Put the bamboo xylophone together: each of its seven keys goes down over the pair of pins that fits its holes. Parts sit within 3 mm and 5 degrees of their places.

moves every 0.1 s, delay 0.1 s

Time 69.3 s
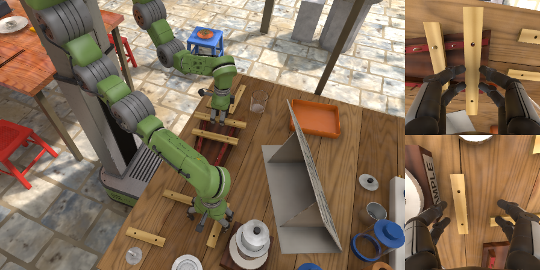C552 R503713330499600502408498539092t518446647i518554647m482553647r482446647e449640382 L516704430498600501530500595023t518519646i518480646m482480646r482519646e468663485

R499513501 L499504501
R499513502 L499504502
R500511501 L499503502
R500508501 L500502501
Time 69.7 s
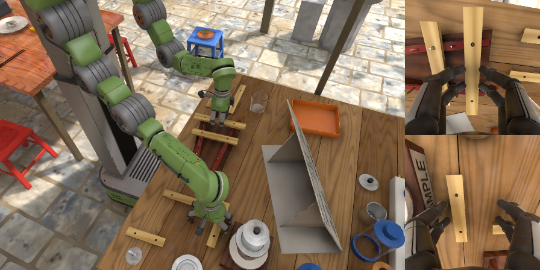C552 R503719330500600501408499538092t518446647i518554647m482553647r482446647e449642382 L515706430498600500530500595023t518519646i518480646m482480646r482519646e467664486

R499505501
hold
hold
hold
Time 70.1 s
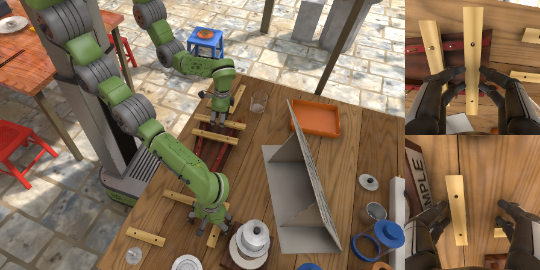C552 R503720329499600501408499538093t518446647i518554646m482554646r482446647e449642381 L516706430499600500530500595023t518519646i518480646m482480646r482519646e467664486

R499502502500500500500t500505500i500497500m500497500r500503500 L499502501
Rt500507500i500495500m500494500r500505500 L499504501
Rt500506500 L499505501
Ri500494500m500494500r500505500 L500505501
Rt500500499i500494500m500494500r500506500 L500504501
